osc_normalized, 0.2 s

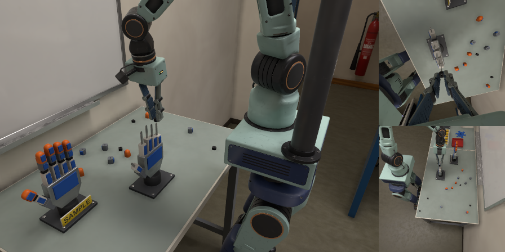R 354 112 248, 0 -21 -98, 100 1 0, 13. Base. Camera -124 759 644, 42 -77 -48, -87 -49 1

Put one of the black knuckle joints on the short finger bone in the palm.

[0.007, 0.005, -0.025, 0.000, 0.000, 0.000, 1.00, 0.000, 0.000, 0.000]
